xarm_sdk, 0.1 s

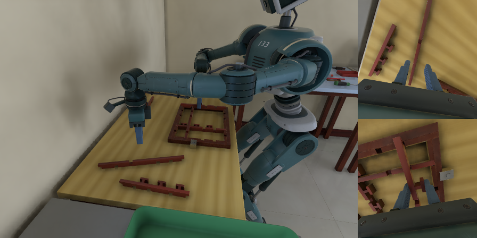R 332 -111 57, 0 0 -100, -20 -98 0, 33. L 589 279 126, 0 0 -100, 11 -99 0, 35. Base. Camera 471 886 548, -3 -86 -50, -100 3 0
right.set_servo_cartesian([331.6, -111.4, 56.9, -180.0, 0.0, -11.6])
right.set_gripper_position(254)
left.set_servo_cartesian([589.1, 278.9, 125.8, 179.9, 0.0, 6.5])
left.set_gripper_position(270)
base.move(0.0, 0.0, 0.0)

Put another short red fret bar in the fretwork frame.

right.set_servo_cartesian([330.6, -110.0, 45.6, -179.8, 0.0, -11.7])
right.set_gripper_position(0)
base.move(0.1, 0.0, 0.0)
